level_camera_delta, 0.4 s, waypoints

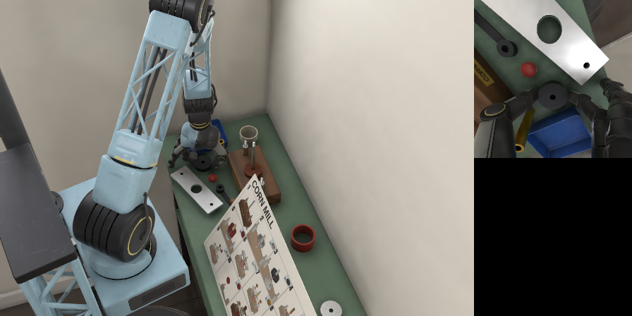R -116 1459 1201, 0 100 1, -97 0 24, 50, tips 0 -38 176, 30 95 176, 0 35 178, -30 95 176. Camera 1482, 0 77 64, 100 1 0

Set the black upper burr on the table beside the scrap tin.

R500500500500500500505t500497500m500502500
